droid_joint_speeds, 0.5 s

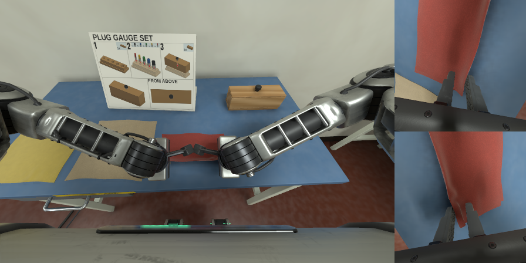R joints 81 29 -116 135 -140 85 25, 311 -86 883, 40 0 -91, 91 2 40, 20. L joints 76 35 -113 138 36 -88 23, 306 105 883, 41 0 -91, -91 -3 -41, 20. Torso joints 453. Base. Head 0 54. Camera 113 0 1316, 58 0 -81, 0 -100 0

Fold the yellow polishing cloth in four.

[0.11, 0.02, 0.12, 0.07, 0.21, 0.06, -0.04, 0.74, 0.10, 0.02, 0.12, 0.09, 0.20, -0.06, -0.03, 0.75, 0.000, 0.000, 0.000, 0.000, 0.00, 0.00]
